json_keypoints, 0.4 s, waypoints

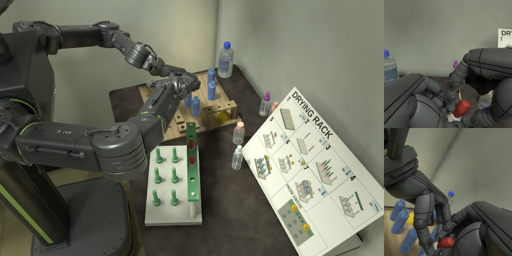R 547 6 189, 7 37 -93, 69 66 31, 12, tips 12 25 105, 20 48 105, 5 51 106, -8 34 54, -18 33 49. L 549 18 171, 26 -64 -72, -93 -38 -1, 12, tips 13 -24 104, 20 -51 105, 5 -46 105, -9 -34 51, -18 -34 46. Base. Camera 383 -762 875, 15 65 -75, 97 -24 -1
{"right": {"points": [538.2, -37.9, 300.5, 535.9, -4.4, 184.1, 557.8, 16.6, 194.2], "thumb": [12.4, 24.8, 104.8], "index": [20.2, 47.8, 105.1], "middle": [5.2, 50.9, 105.8], "ring": [-8.3, 33.7, 53.9], "little": [-18.2, 33.0, 48.9]}, "left": {"points": [516.8, 94.4, 258.2, 533.7, 11.8, 171.3, 563.5, 23.9, 171.5], "thumb": [12.8, -23.9, 104.2], "index": [20.1, -51.2, 104.8], "middle": [5.1, -46.2, 105.2], "ring": [-8.7, -34.5, 50.9], "little": [-18.3, -34.1, 46.0]}, "base": [0.0, 0.0, 0.000]}

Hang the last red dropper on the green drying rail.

{"right": {"points": [538.2, -37.9, 300.4, 533.2, -7.0, 182.9, 560.5, 19.2, 195.4], "thumb": [12.3, 23.4, 104.9], "index": [20.2, 55.3, 105.1], "middle": [5.2, 55.6, 105.8], "ring": [-8.3, 33.6, 55.3], "little": [-18.1, 33.0, 49.0]}, "left": {"points": [516.8, 94.4, 258.2, 539.3, 14.1, 171.4, 557.8, 21.6, 171.5], "thumb": [12.9, -28.8, 103.6], "index": [19.7, -49.7, 104.6], "middle": [4.9, -45.2, 104.7], "ring": [-8.5, -34.1, 51.2], "little": [-18.0, -33.6, 46.4]}, "base": [0.0, -0.1, 0.000]}
